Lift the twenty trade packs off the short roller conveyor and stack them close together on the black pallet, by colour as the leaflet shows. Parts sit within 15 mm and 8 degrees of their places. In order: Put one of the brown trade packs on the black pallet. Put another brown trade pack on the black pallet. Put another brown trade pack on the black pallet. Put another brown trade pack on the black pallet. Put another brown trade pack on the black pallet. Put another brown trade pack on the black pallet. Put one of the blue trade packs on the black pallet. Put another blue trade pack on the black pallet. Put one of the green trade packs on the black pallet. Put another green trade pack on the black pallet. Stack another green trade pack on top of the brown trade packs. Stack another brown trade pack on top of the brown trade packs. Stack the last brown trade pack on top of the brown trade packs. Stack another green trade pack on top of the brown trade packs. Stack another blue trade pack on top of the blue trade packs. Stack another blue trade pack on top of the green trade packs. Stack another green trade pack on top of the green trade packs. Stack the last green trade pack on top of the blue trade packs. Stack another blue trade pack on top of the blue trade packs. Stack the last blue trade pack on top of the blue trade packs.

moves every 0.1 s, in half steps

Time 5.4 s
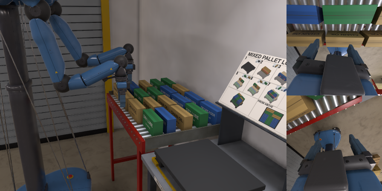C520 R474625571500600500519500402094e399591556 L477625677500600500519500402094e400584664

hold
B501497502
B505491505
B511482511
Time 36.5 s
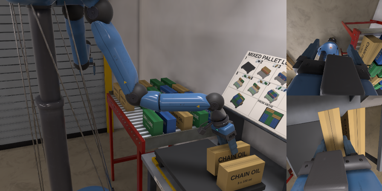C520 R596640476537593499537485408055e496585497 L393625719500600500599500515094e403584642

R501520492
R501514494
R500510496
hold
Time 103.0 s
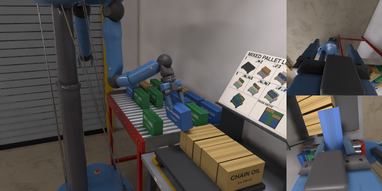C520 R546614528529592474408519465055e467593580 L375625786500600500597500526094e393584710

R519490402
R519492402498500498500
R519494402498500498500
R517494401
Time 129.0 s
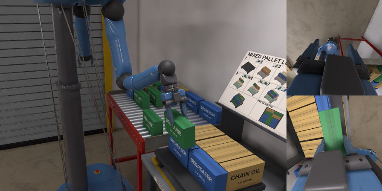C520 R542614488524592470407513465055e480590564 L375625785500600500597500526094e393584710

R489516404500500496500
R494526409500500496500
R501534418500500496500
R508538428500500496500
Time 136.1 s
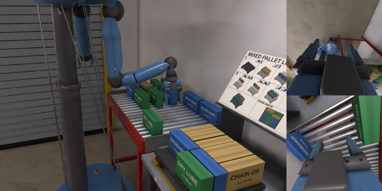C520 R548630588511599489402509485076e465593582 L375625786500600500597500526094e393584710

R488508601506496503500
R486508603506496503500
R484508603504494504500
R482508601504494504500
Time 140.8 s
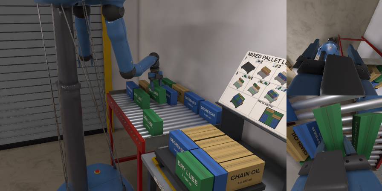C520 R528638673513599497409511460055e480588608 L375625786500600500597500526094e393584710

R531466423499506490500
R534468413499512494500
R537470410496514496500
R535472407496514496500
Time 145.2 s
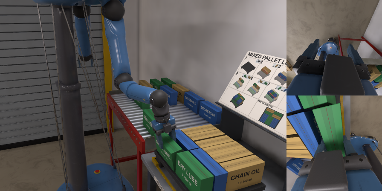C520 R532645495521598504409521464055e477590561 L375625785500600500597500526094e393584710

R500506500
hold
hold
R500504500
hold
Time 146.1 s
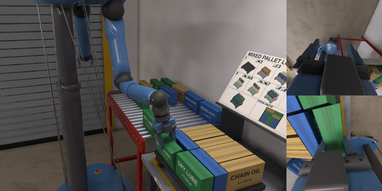C520 R532645495521598504409521464055e478590560 L375625786500600500597500526094e393584710

hold
hold
hold
R498496500
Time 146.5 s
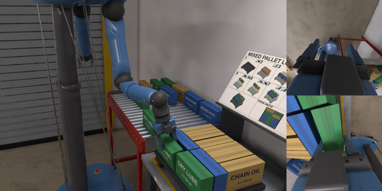C520 R532646495521598504409521464061e478590560 L375625786500600500597500526094e393584710

R498490500
R498484500
R500480500
R500476500
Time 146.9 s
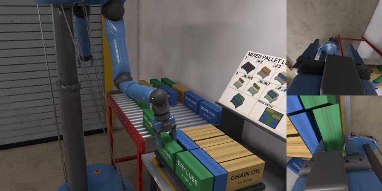C520 R532643495521598504409521464061e477590560 L375625786500600500597500526094e393584710

R500472500
R500468500
R500468500
R500470498
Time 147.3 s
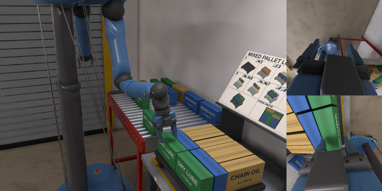C520 R532636495521598504409521464061e478590560 L375625786500600500597500526094e393584710

R500476498
R500486500
hold
hold
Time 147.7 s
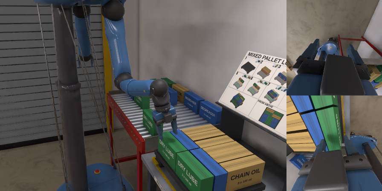C520 R532633495521598504409521464061e478590559 L375625786500600500597500526094e393584710

hold
hold
hold
R500502500
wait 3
B502501505
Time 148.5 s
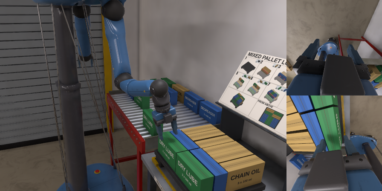C520 R532633495521598504409521464061e478590559 L375625786500600500597500526094e393584710

B505503519
B510506537
B513508548
B514508549
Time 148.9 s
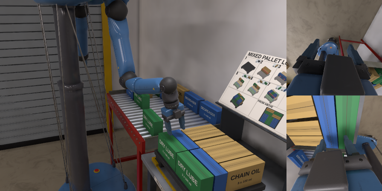C520 R545634511521598507413521455061e485590570 L360625784500600500594500535094e386584711

R502496504 B511507540
B506504524
hold
hold
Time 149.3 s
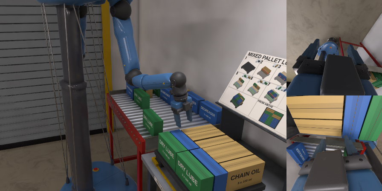C520 R555633526520598507417521448061e490590579 L348626784500600499591500542094e379584712

hold
hold
hold
hold
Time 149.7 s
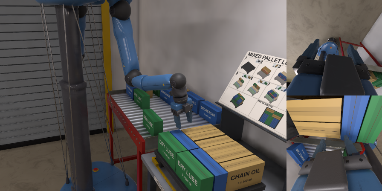C520 R555633524520598508417521448061e490589578 L348625782500600500591500542094e379584711

hold
hold
hold
hold
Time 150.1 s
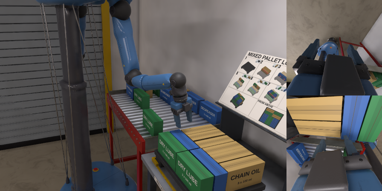C520 R554633525520598508417521448061e490589578 L348625783500600500591500542094e379584712

R501496512500496500515
R503492527498490500500
R505490545496482498500
R506488557496478498500
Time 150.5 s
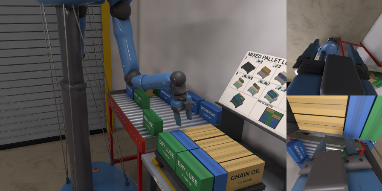C520 R555632530520598508421521442066e488590581 L348625783500600500591500542094e379584712

R506488569496472498500
R507488579496466498500
R508488586496464496500
R510486588496464496500
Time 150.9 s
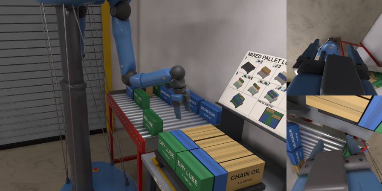C520 R556629547520597510438520424076e484592589 L348625783500600500591500542094e379584712

R510486592496464496500
R510486592498464496500
R508486589498464496500
R508484589499464494500
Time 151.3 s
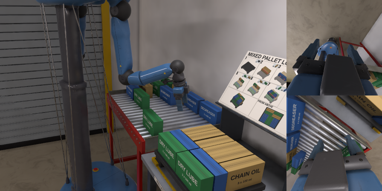C520 R558626568520597512462519409076e478593595 L348625783500600500591500542094e379584712

R508484591499464494500
R506486591498462496500
R505486593499462494500
R505486595501464494500
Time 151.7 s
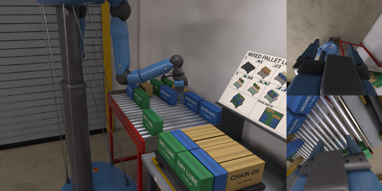C520 R559623588520597516490518402076e475593597 L348625783500600500591500542094e379584712

R501486595501464494500
R499486593501464494500
R499486593501464494500
R499486593501464494500
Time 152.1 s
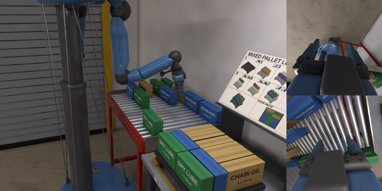C520 R559620609519596521518517403076e474593598 L348625783500600500591500542094e379584712

R497486594501462494500
R495486596501462494500
R493486596501464494500
R491486596503464494500
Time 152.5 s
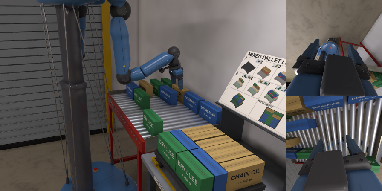C520 R557617630517595525545515412076e476593599 L348625783500600500591500542094e379584712

R491486598503464494500
R489486597503464494500
R487486597503464494500
R485484597503462494500
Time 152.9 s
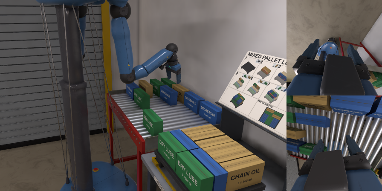C520 R554614651514594530568513428076e481593602 L348625783500600500591500542094e379584712

R483486597503462494500
R481488598505464493500
R481488598505464494500
R479486596503464494500
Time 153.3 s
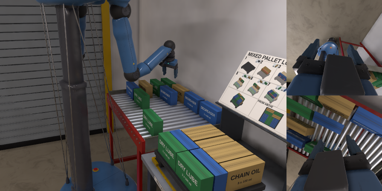C520 R550611673509593535586510451076e487592609 L348625783500600500591500542094e379584712

R479486596505464494500
R477488598505464494500
R476486600505464494500
R477486598505464494500
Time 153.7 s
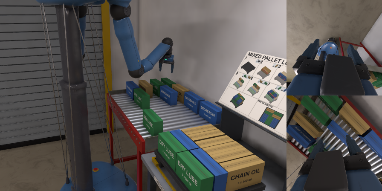C520 R544608695503592539597507477076e493588620 L348625783500600500591500542094e379584712

R475488596507464495500
R475488596507464495500
R473486594507464495500
R473486592506464497500
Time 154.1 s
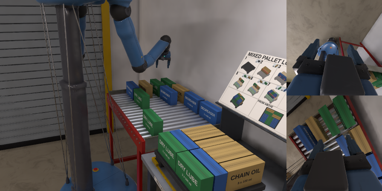C520 R538606716495590542600504505076e497583632 L348625783500600500591500542094e379584712

R476488584506468497500
R479488576506472497500
R483492564504476498500
R486494553504480498500
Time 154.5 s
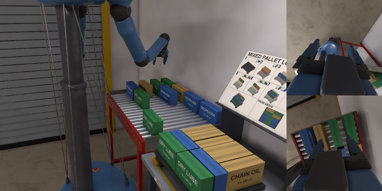C520 R533604733487589543596501527076e500576643 L348625783500600500591500542094e379584712

R489496539504484498500
R493500525502490498500
R497500512
hold
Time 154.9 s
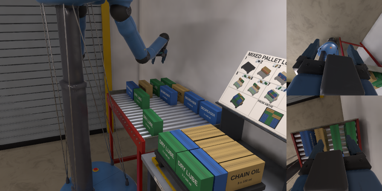C520 R531604740484589544594500535076e501573648 L348625783500600500591500542094e379584712

hold
hold
R500502500 L500500500
R500508500e500508500 L500508500e500508500
R500520500e502520500 L500520500e500520500
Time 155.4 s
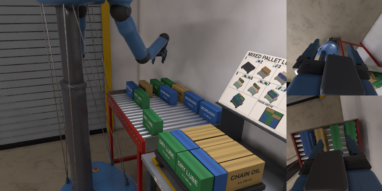C520 R531604740484588544594500535076e501574648 L348626783500600500591500542094e379584712

R500532500e502534500 L500532500e500534500
R500544500e500542498 L500544500e500542500
R500554500e500544498 L500554500e500544498
R500548500e500542498 L500548498e500542498
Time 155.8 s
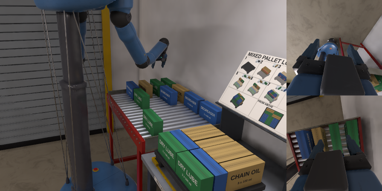C520 R531614740484588544594500535076e501582647 L348636783500600500591500542094e380593711

R500540498e500540500 L500540498e500540500
R500536498e500540500 L500536500e500540500
R500538498e502540500 L500538500e500540500
R500540500e500540500 L500540500e500540500
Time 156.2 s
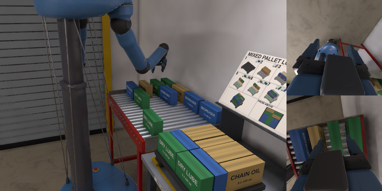C520 R531623740484588544594500535076e501591647 L348645783500600500591500542094e380602711

R500538500e500540500 L500538500e500540500
R500538500e500540500 L500540500e500540500
R500540500e500540500 L500540500e500540500
R498536500e502540500 L500536498e500540500
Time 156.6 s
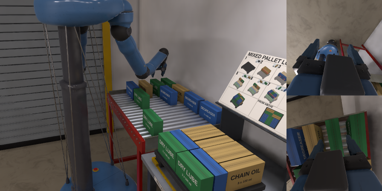C520 R531632740484588544594500535076e501600647 L348654783500600500591500542094e380611711

R498526500e502538502 L500526500e500540502
R500512500 L500512500
hold
hold
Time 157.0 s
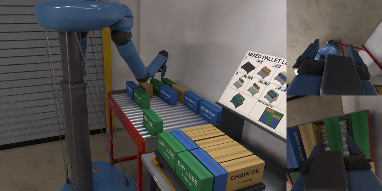C520 R531635740484588544594500535076e501605648 L348657783500600500591500542094e379616712

hold
hold
R500512498500498502500
R500524498
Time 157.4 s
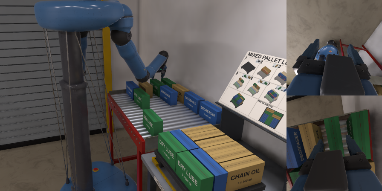C520 R531637740483588544593500535076e501605647 L348657783500600500591500542094e380616712

R498532498
R498534498
R498532498
R500526500
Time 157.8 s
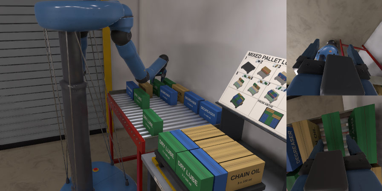C520 R531644739483588544593501536076e501606646 L348657783500600500591500542094e380616712

R500518500
R500512500
R500508500
hold
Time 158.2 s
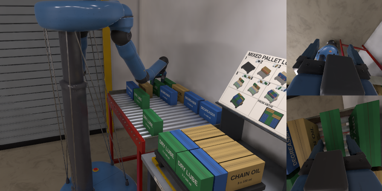C520 R531647739483588544593501536076e500607646 L348657783500600500591500542094e380616712

hold
R500498500502500500460
R500498500502500500460
R500500500500500500460
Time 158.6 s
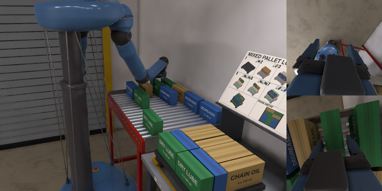C520 R531647739483588544593500536076e500607645 L348657783500600500591500542094e380616712

hold
hold
R500498498500500500460
R500500498500500500490
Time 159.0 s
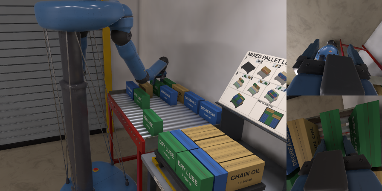C520 R531647739483588544593500536055e500607646 L348657783500600500591500542094e380616712

R500500500500500500490
R500500500500500500490
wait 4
R500490500
R500478498
